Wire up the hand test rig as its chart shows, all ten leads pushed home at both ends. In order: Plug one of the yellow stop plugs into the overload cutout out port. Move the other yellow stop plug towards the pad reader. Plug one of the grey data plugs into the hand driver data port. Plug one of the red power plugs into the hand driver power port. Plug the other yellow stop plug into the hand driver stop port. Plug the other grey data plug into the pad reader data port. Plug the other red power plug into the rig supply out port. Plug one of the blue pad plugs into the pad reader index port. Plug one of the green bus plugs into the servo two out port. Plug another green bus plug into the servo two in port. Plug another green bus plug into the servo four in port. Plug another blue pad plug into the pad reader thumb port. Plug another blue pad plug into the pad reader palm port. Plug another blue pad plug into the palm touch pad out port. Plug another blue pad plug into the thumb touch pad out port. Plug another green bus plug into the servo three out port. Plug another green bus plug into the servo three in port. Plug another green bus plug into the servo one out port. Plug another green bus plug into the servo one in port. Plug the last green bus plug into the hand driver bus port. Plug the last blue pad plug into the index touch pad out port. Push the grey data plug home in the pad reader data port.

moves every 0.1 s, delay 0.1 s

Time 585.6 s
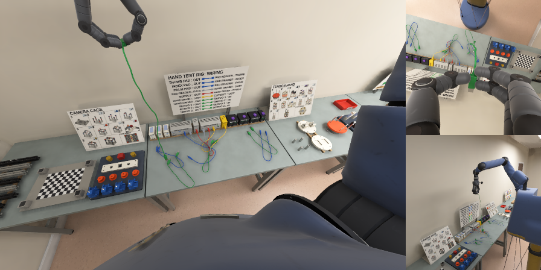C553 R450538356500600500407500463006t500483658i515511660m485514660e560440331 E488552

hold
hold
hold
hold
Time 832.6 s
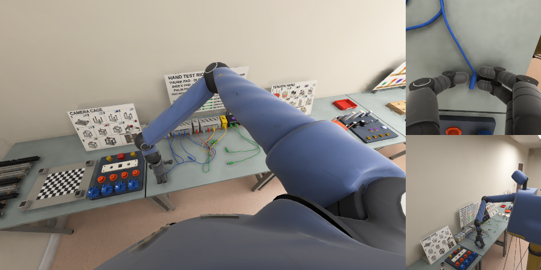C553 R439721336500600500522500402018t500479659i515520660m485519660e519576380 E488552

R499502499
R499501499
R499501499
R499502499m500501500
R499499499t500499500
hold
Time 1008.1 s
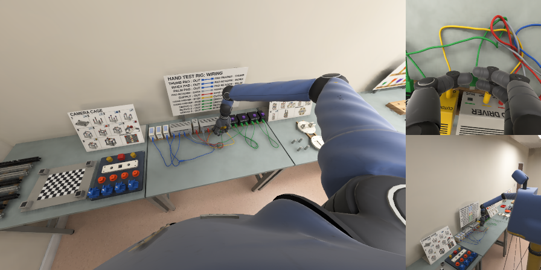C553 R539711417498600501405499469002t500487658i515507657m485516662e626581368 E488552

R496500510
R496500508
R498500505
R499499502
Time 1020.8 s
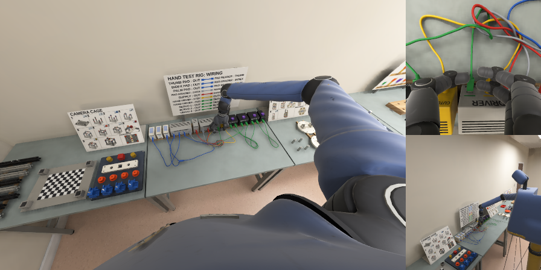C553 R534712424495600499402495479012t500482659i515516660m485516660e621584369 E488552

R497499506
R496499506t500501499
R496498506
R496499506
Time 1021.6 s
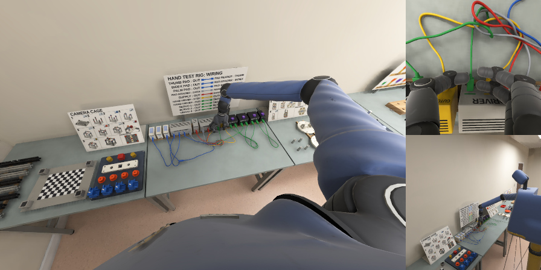C553 R534712425495600499402495480013t500481658i515516660m485517660e621584370 E488552

hold
hold
hold
R499499498
R500498496
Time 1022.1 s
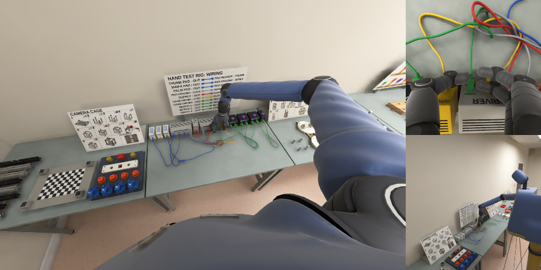C553 R534712424495600499402495479012t500482658i515516660m485517660e621584369 E488552

R501497495
R502495495
R502491495t500499500
R501488494
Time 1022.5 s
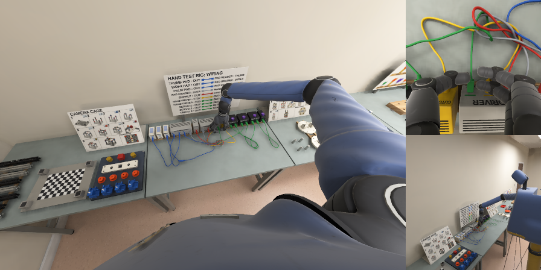C553 R535711423495600499402495479011t500483658i515516660m485517660e623584368 E488552

R500488495
R499487495
R498481492500499500500
R498476489
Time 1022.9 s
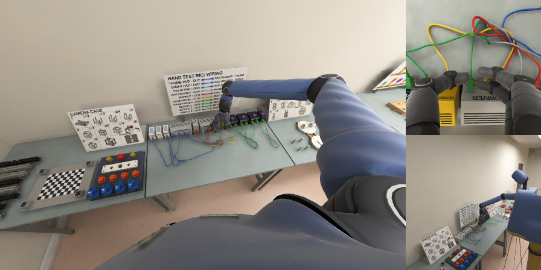C553 R535705420495600499402495479012t500482658i515516660m485517660e626581367 E488552

R499482492
hold
hold
hold
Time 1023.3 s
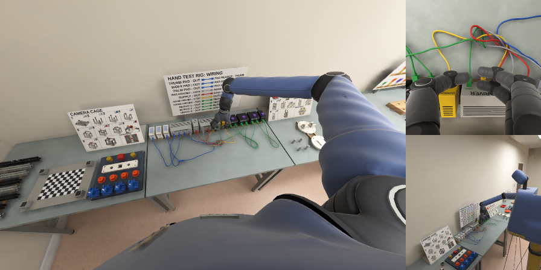C553 R535700419495600499402495478012t500482658i515516660m485517660e627579367 E488552

hold
R492493490500493499500i500501500
R484487482500487499500t500499500m500501500e494493505
R478488479501484500500
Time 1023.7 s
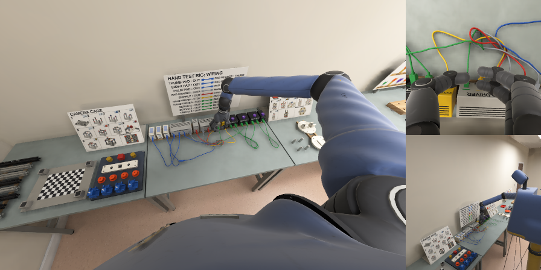C553 R532698415495600499405495469013t500482658i515517660m485517660e626577368 E488552

R476492479501482500500t500499500i500501500m500502500
R476493480500482499500t500499500i500501500m500501500
R476493480500482499500t500499500i500502500m500501500
R476494480500482500500t500499500m500501500e485496508
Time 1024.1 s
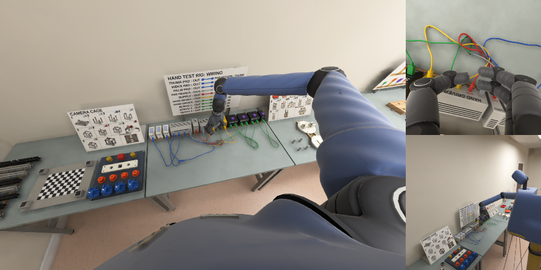C553 R523695407496600499415496447015t500481658i515518660m485518660e622576371 E488552

R476495480500482500500t500498500
R475495479500482499500i500501500m500501500e481494510
R475497478501482499500e477485512
R472500477501482500500
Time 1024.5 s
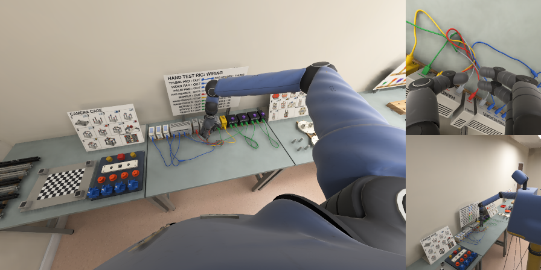C553 R513694399497600499433497426018t500479658i515519660m485519660e615573374 E488552

R471504477500482500500e475498510
R471509475500482499500
R469510476500482499500
R469512475500482500500
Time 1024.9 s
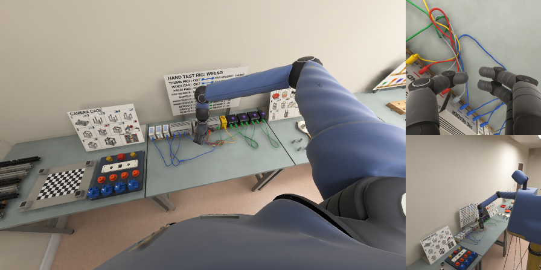C553 R500696389499600499456498410018t500479658i515520660m485519660e603571380 E488552

R470512474500482500500
R470511473501482500500
R469512472501482500500e468508505
R470512472501483500500
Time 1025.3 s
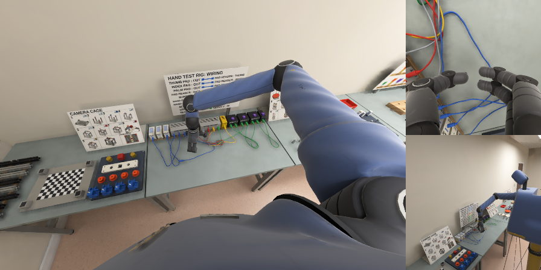C553 R487703377499600499483499401018t500479658i515520660m485519660e589576383 E488552

R470512472501482500500
R470512473500482500500
R471512476500483500500
R477515481501486500500
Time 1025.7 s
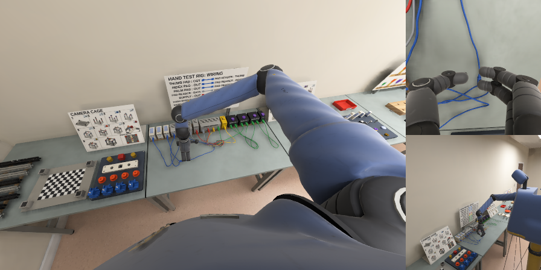C553 R474709366500600500510500401018t500479658i515520660m485519660e574581384 E488552

R484516486501490500500
R491513493e488508499
R497510497500499500500
R500505499
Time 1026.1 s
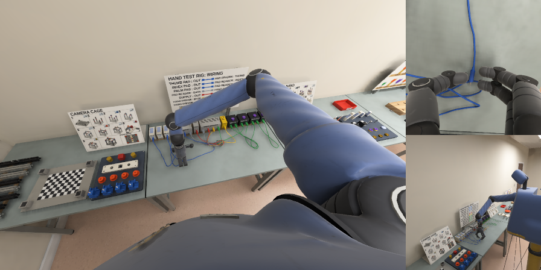C553 R469716361500600500522500403018t500479658i515520660m485519660e564585384 E488552

hold
hold
R499499499
R499501499
R499504500
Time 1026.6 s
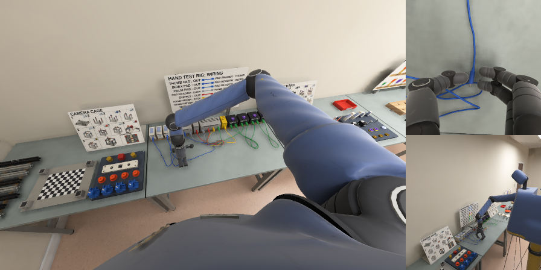C553 R469717361500600500522500403018t500479658i515520660m485519660e563585384 E488552

R499505501
R498504500
R498504500
R498504499
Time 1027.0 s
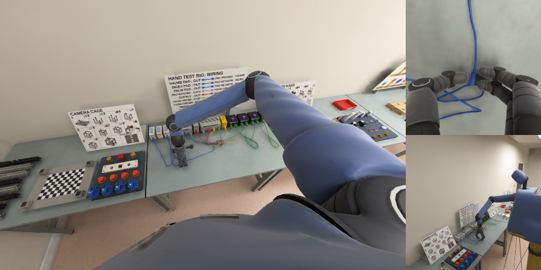C553 R468719362500600500522500403018t500479658i515520660m485519660e563587383 E488552

R499504499
R499504499
R499504499
R499503499
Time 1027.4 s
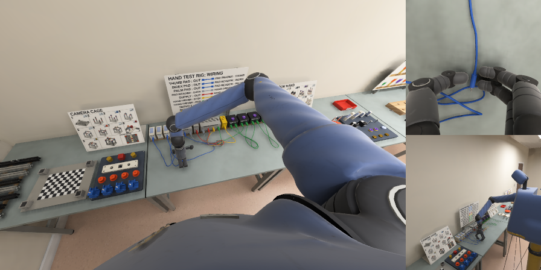C553 R468721362500600500522500403018t500479658i515520660m485519660e563589383 E488552

R499503499
R500502498
R500498499
hold
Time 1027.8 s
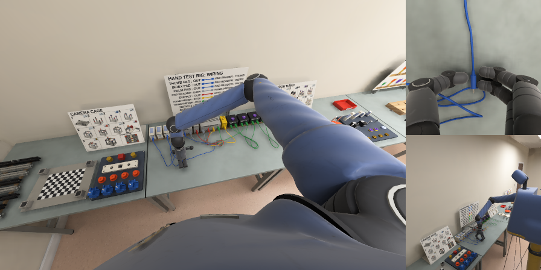C553 R468723362500600500522500403018t500479658i515519660m485519660e562589383 E488552

R499499499
hold
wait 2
R500499499
R501500499
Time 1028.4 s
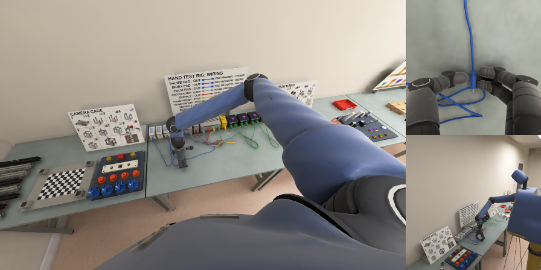C553 R468722362500600500522500403018t500479658i515519660m485519660e562589383 E488552

Rt500505500i500495500m500495500
hold
Rt500505500i500495500m500495500
Rt500503500i500495500m500495500
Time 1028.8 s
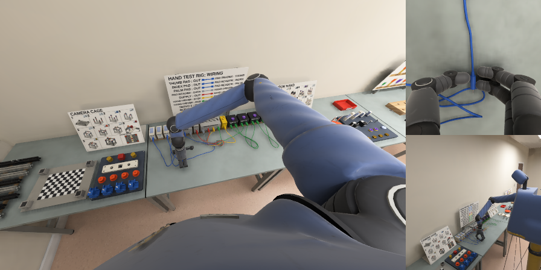C553 R468723362500600500522500403010t500483658i515515660m485515660e563589383 E488552

Rt500500501i500495500m500495500
Rt500498500i500495500m500501500
Ri500499500
Rt500503499i500499499m500498499
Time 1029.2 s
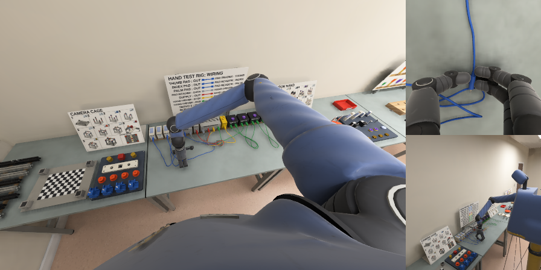C553 R469723362500600500522500403007t500483658i515511660m485513660e563589383 E488552

Rt500506497i500498498m500495498
Rt500508496i500495497m500493497
Rt500507497
Rm500494498
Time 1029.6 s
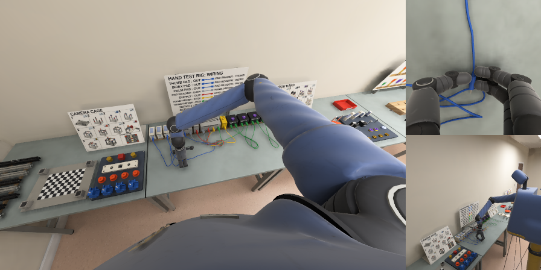C553 R469723362500600500522500403004t500485657i515511659m485512659e563589383 E488552

hold
hold
R500497499t500507497i500494498
R500495499
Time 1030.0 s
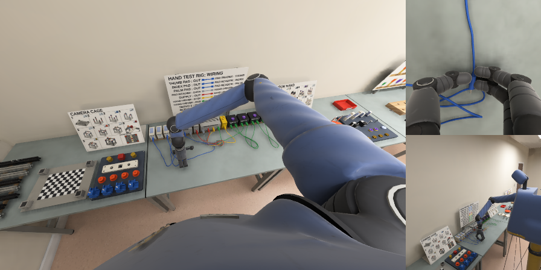C553 R469722362500600500522500403003t500485658i515511659m485512660e563589383 E488552

R499493500m500493497
R499491500
R499490499
R499491499
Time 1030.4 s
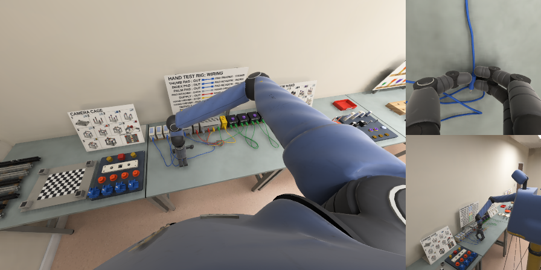C553 R469720362500600500522500403003t500486658i515510660m485512660e563588383 E488552

R499492499
R498492499
R496490501
R494488502500501500500
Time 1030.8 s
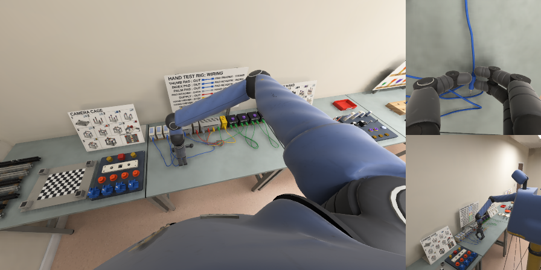C553 R468716362500600500522500403003t500486658i515510660m485512660e563586384 E488552

R489488504
R484491505500502500500
R480493505500503500500
R479495506500503500500
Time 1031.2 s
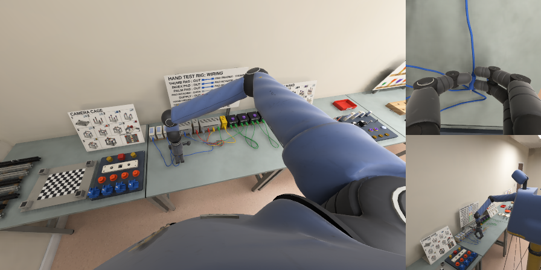C553 R463712365500600500520500402003t500486658i515510660m485512660e560584384 E488552

R479495507501503500500
R479495506501503500500
R480495507500503500500
R480496507500503500500
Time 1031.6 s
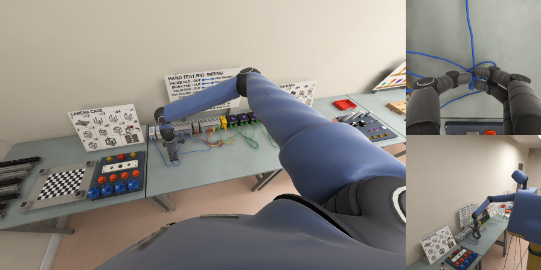C553 R454711368500600500515500401003t500486658i515510660m485512660e553584384 E488552

R480496507501503500500e482497499
R480496507501503500500
R479495506500503500500
R480496506500503500500
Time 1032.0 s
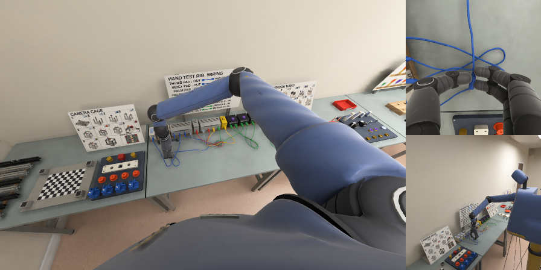C553 R445710372500600500511500401003t500486658i515510660m485512660e545583384 E488552

R482496506501503500500
R486497504
R490497502500501500500
R494498502
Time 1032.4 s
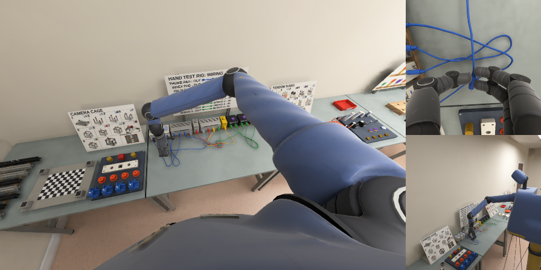C553 R438708374500600500507500400003t500486658i515510660m485512660e538583383 E488552

hold
hold
hold
R497498499501502500500
R494498500501504500500
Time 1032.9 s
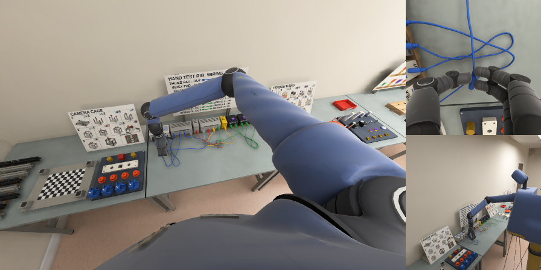C553 R438708375500600500507500400003t500486658i515510660m485512660e537583382 E488552

R490497501500506500500
R487497502500508500500t500505498i500496498m500494498
R484497502500510500500t500503499i500497499m500496499
R483496502500511500500
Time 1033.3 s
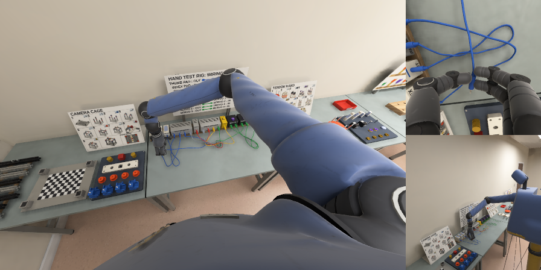C553 R434708376500600500498500400003t500486658i515510660m485512661e534584382 E488552

R483495503500512500500e486501497
R483495503501512500500t500505498i500497498m500495498e484493498
R485496503501512500500e482488498
R486496503500513500500
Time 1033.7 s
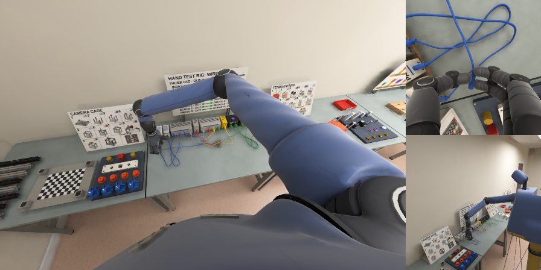C553 R426706378500600500478500402002t500485659i515510660m485511661e526581380 E488552

R488497503500513501500t500506497i500495498m500494497
R491498503500513501500
R494498504501513500500t500507496i500495497m500493496
R495497504501514500500e494502498
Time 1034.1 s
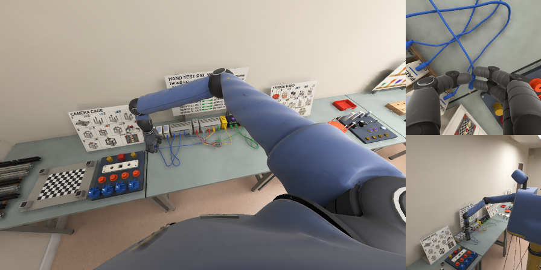C553 R422705379499600500461500408002t500485659i515509661m485511661e524583380 E488552

R497497503500514500500
R498497503500514500500t500508495i500494496m500493496
R499498503500514500500e497497500
R500498503500514500500e495489501
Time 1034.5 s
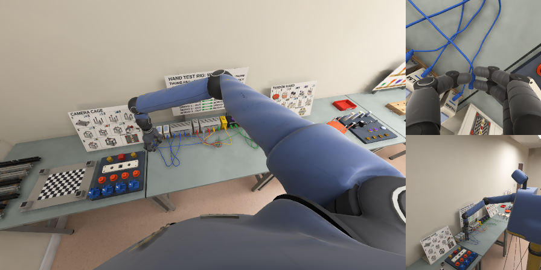C553 R421705381500600500442500418002t500486659i515509660m485511661e523584379 E488552

R500497503500514500500
R499498502500514500500
R500499503500514500500
R501499504500514500500
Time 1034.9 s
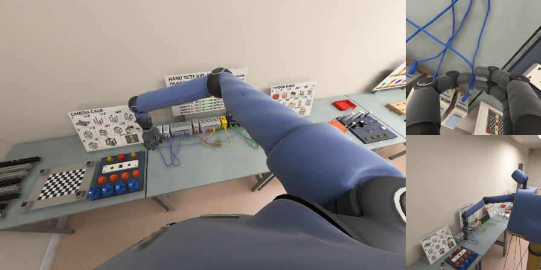C553 R421705383500600500426500433002t500486659i515509660m485511661e523582379 E488552

R502500505500514500500
R503501505499514500500e501504500
R504501506499514499500e499496501
R505501507499514499500e498492501
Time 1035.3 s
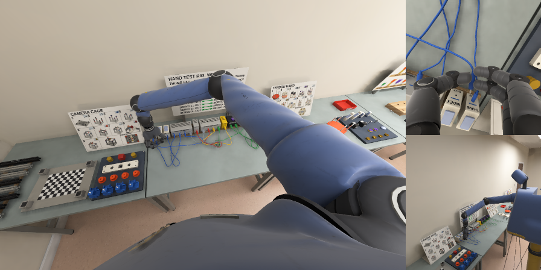C553 R422705385499600499413499450002t500486659i515509660m485511661e524584379 E488552

R504503507499512500500
R503505507499510500500
R502509507500507500500
R499510509500504500500
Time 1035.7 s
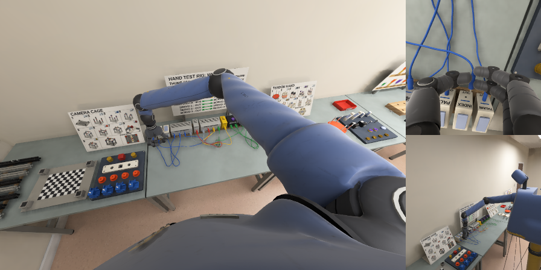C553 R424707390500600498405499469002t500486659i515509660m485511661e525584379 E488552

R498510510
R497509510
R497507510
R497505509
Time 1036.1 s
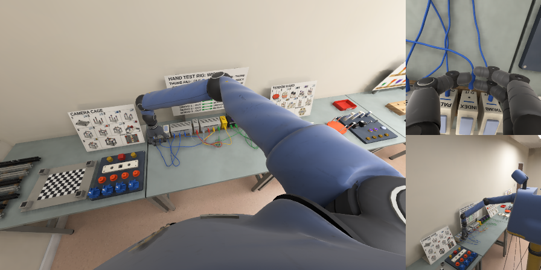C553 R424712394500600497404499471002t500486659i515509660m485511661e523586378 E488552

R498502507e492499498
R498500504
hold
hold
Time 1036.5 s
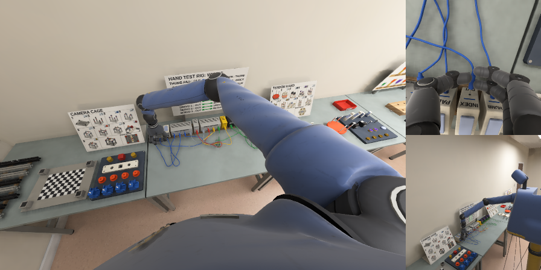C553 R423714397500600497404499471002t500486659i515509660m485511661e520586378 E488552

R500499499
hold
hold
hold
R499499499499500499500
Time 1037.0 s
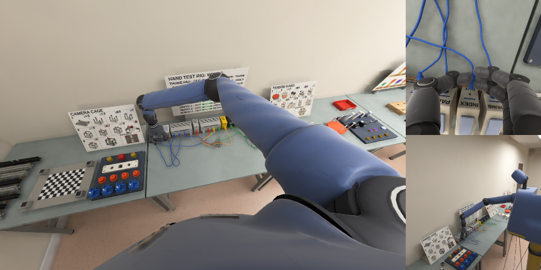C553 R423714398500600498404499471002t500486659i515509660m485511661e521586378 E488552

R499500500498500499500
hold
R499500501499500500500
R499499500
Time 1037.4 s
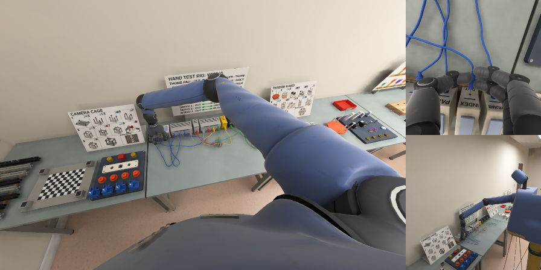C553 R423714398501600496404499471002t500486659i515509660m485511661e519586377 E488552

hold
hold
hold
R500499500
hold
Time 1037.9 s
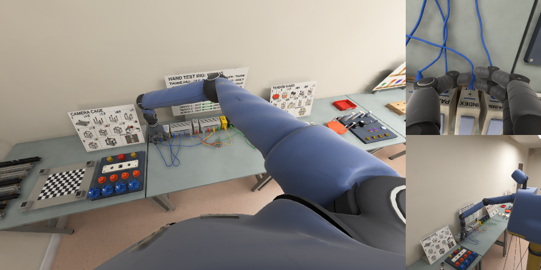C553 R423714398501600495404499470002t500486659i515509660m485511661e519586377 E488552

R499499500
R499499501
hold
R499499500
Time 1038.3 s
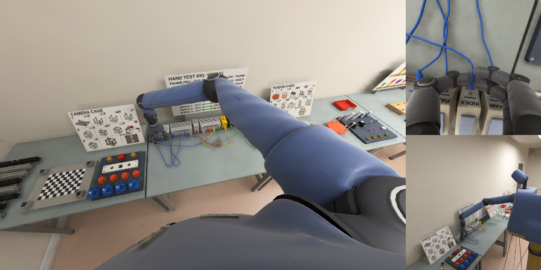C553 R423714399501600495404499471002t500486659i515509660m485511661e519586377 E488552

R499498501
hold
R499499501
R499499502
